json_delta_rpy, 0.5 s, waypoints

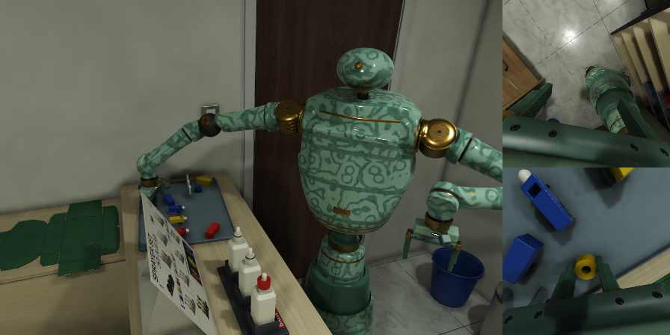R 253 -745 871, 0 0 -100, 97 25 0, 34. L 269 282 991, 0 0 -100, 0 -100 0, 110. Base. Camera 1287 182 1694, -82 -38 -42, -43 90 1

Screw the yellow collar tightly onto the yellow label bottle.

{"right": {"position": {"x": -0.4, "y": 1.2, "z": 12.2}, "grip": 0.00}, "left": {"position": {"x": 0.1, "y": -0.1, "z": 0.0}}}
